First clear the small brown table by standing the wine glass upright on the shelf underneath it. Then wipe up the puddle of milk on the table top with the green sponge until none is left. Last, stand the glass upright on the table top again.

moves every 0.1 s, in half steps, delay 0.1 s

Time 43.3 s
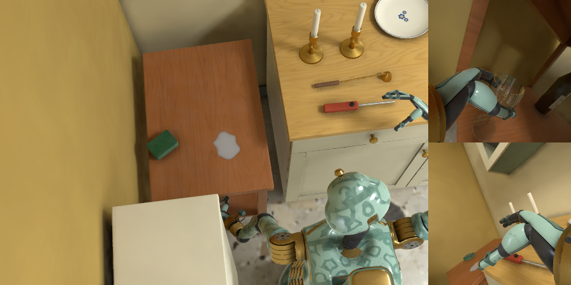C567 R596874423405517476471463588081t513490603i518589604m503590605e646877359 L455999407498532595600500502063t512496605i518422606m504420606e501960363

L497510501t500496500i500503500m500501500
L498510496498500499500t499501500i500499500m500499500
Lt498502500i500498500m500498500
Lt497503500i499497500m500496500
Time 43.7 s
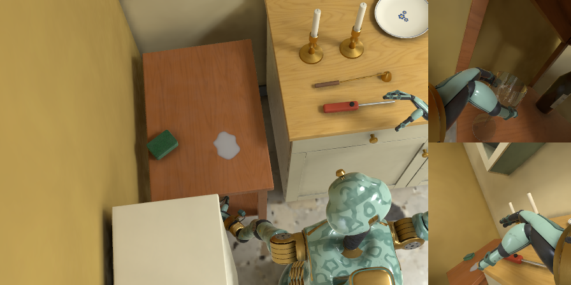C567 R597874423404517476471463588081t513490603i518589604m503590605e646877359 L455999407498532595600500502066t514498605i519420606m504419606e499963358

L498500499t498504500i499496500m500495500
Lt499511498i500493499m500492500
Lt500512498i500494499
Lt501508499
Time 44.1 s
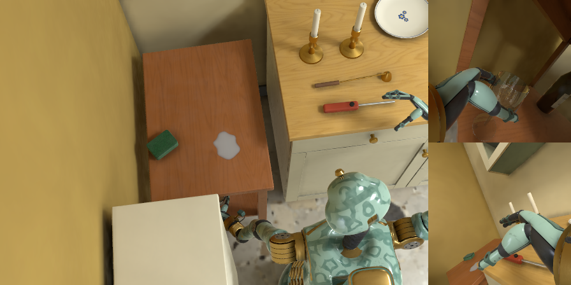C567 R596874423405517476471463588081t513490603i518589604m503590605e646877359 L455999407498532595600500502076t512503605i518415605m504414606e499963357

hold
hold
L502498501
L502498504
